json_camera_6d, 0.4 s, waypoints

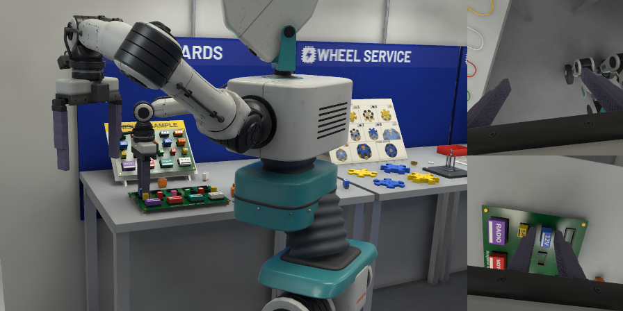R -286 116 1691, -3 98 22, -42 -21 88, 33. L -301 5 1112, -4 97 22, 54 -17 83, 128. Base. Camera 529, 3 -97 -22
{"right": {"position": [-0.286, 0.116, 1.691], "rotation": [-0.906, 0.067, -0.418, -0.423, -0.212, 0.881], "gripper": 0.033}, "left": {"position": [-0.301, 0.005, 1.112], "rotation": [-0.841, -0.149, 0.520, 0.539, -0.167, 0.825], "gripper": 0.128}, "base": [0.000, 0.000, 0.000]}

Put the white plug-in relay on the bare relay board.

{"right": {"position": [-0.280, 0.083, 1.693], "rotation": [-0.917, 0.060, -0.395, -0.398, -0.213, 0.892], "gripper": 0.033}, "left": {"position": [-0.301, 0.005, 1.113], "rotation": [-0.841, -0.148, 0.520, 0.539, -0.167, 0.825], "gripper": 0.128}, "base": [0.000, 0.000, 0.000]}
